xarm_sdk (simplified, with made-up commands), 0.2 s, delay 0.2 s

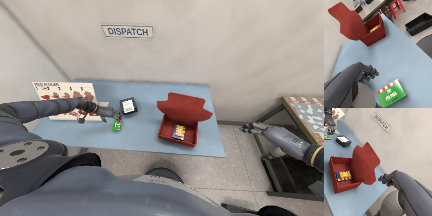R 334 -296 1150, 17 12 -98, 77 61 21, 96, tips 15 -12 123, 21 106 124, 4 107 125, -12 107 122, -28 104 102. L 391 449 890, 0 0 -100, -32 95 0, 84, tips 15 2 124, 21 -96 126, 4 -96 125, -12 -97 122, -27 -96 107. Base. Camera 120 17 1572, 56 14 -82, 24 -97 0
right.set_servo_cartesian([333.8, -296.5, 1149.7, 167.9, 0.7, 128.1])
right.set_gripper_position(850)
right.move_thumb(15.4, -12.0, 123.0)
right.move_index(20.9, 105.5, 124.3)
right.move_middle(3.9, 106.7, 125.0)
right.move_ring(-12.4, 106.6, 121.5)
right.move_little(-28.4, 104.1, 102.4)
left.set_servo_cartesian([391.3, 448.9, 890.4, -180.0, 0.1, -161.4])
left.set_gripper_position(741)
left.move_thumb(15.1, 2.4, 124.5)
left.move_index(20.7, -96.2, 125.6)
left.move_middle(4.2, -96.4, 125.4)
left.move_ring(-12.3, -96.8, 121.9)
left.move_little(-27.0, -95.7, 106.7)
base.move(0.0, 0.0, 0.0)

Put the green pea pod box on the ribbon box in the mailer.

right.set_servo_cartesian([334.1, -296.5, 1149.7, 167.9, 0.8, 128.1])
right.move_thumb(15.4, -11.6, 123.0)
right.move_index(21.2, 105.3, 124.4)
right.move_middle(4.5, 107.1, 124.9)
right.move_ring(-12.3, 106.3, 121.4)
right.move_little(-28.5, 104.2, 102.5)
left.set_servo_cartesian([386.0, 443.7, 867.3, -180.0, 0.1, -163.3])
left.set_gripper_position(691)
left.move_thumb(15.1, 1.3, 124.5)
left.move_index(20.7, -95.2, 125.6)
left.move_middle(4.2, -95.4, 125.4)
left.move_ring(-12.3, -93.8, 121.9)
left.move_little(-28.0, -94.7, 106.7)
